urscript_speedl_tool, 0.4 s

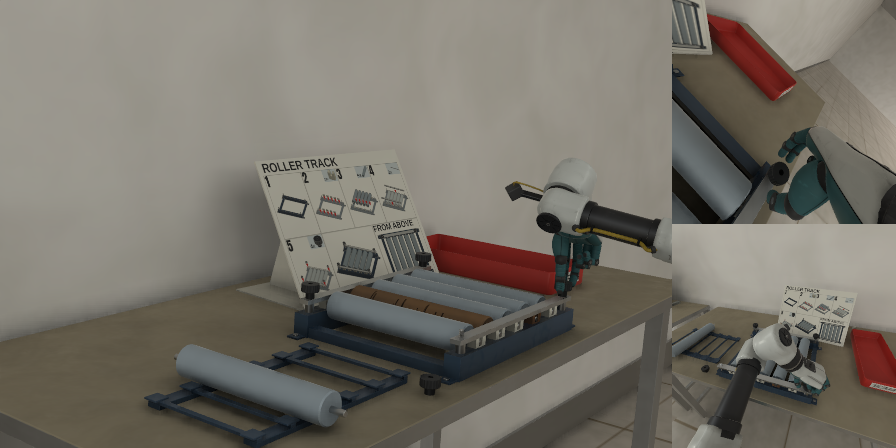R 438 440 1793, -1 100 0, 43 0 90, 47, tips 15 16 124, 24 78 125, 6 78 125, -10 40 66, -21 39 60. Base. Camera 532, 1 19 98, 100 -5 0

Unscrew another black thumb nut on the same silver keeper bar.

speedl(in_tool([0.001, 0.000, 0.001, -0.01, 0.00, 1.41]), a=5)
rq_move(129)
set_thumb([0.000, 0.000, 0.000])
set_index([0.000, 0.000, 0.000])
set_middle([0.000, 0.000, 0.000])
set_ring([0.000, 0.000, 0.000])
set_little([0.000, 0.000, 0.000])
set_base([0.000, 0.000, 0.000])
